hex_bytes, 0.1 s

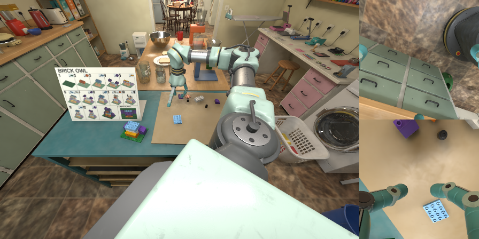R -11 468 580, 0 100 0, 58 0 -81, 94, tips 0 -26 147, 23 13 146, -98 57 126. L -522 338 -226, 0 100 0, 59 0 81, 142, tips 0 82 147, 71 -41 147, -71 -41 147. Base. Head -54 50. Camera 1433, 0 77 64, 100 0 0

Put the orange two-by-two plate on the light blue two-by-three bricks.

89A7B28188078038BA563800800800800800800800800800800800800800800800000800800800800800800800800800800800800800800
